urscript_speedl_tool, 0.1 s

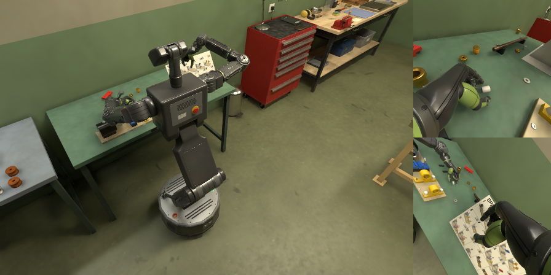R -133 825 1547, -1 100 1, -92 -1 39, 23, tips 15 21 124, 15 73 125, 6 43 74, -10 40 66, -21 39 59. L -554 1126 1485, 70 70 17, 24 1 -97, 23, tips 15 -20 124, 15 -73 126, 7 -44 74, -10 -41 66, -21 -39 59. Base. Camera 1980, 0 71 71, 100 0 0

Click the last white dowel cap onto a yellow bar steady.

speedl(in_tool([0.000, 0.000, 0.000, 0.00, 0.00, 0.00]), a=5) # right
rq_move(195) # right
set_thumb([0.000, 0.000, 0.000]) # right
set_index([0.000, 0.000, 0.000]) # right
set_middle([0.000, 0.000, 0.000]) # right
set_ring([0.000, 0.000, 0.000]) # right
set_little([0.000, 0.000, 0.000]) # right
speedl(in_tool([0.000, 0.000, 0.000, 0.00, 0.00, 0.00]), a=5) # left
rq_move(217) # left
set_thumb([0.000, 0.000, 0.000]) # left
set_index([0.000, 0.000, 0.000]) # left
set_middle([0.000, 0.000, 0.000]) # left
set_ring([0.000, 0.000, 0.000]) # left
set_little([0.000, 0.000, 0.000]) # left
set_base([0.000, 0.000, 0.00])
